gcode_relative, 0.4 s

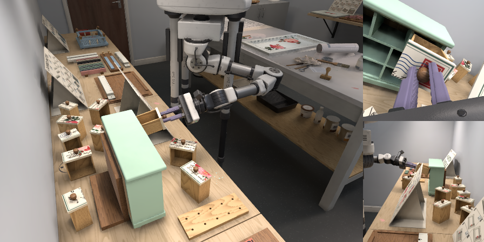R 653 -45 214, 52 -84 -18, -57 -49 66, 16. Base. Camera 1406 208 718, -81 -20 -55, -24 97 0

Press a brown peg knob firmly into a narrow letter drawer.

G91 G1 X-0.4 Y-5.7 Z-5.6 A-2.6 B-1.9 C2.4 S0.0
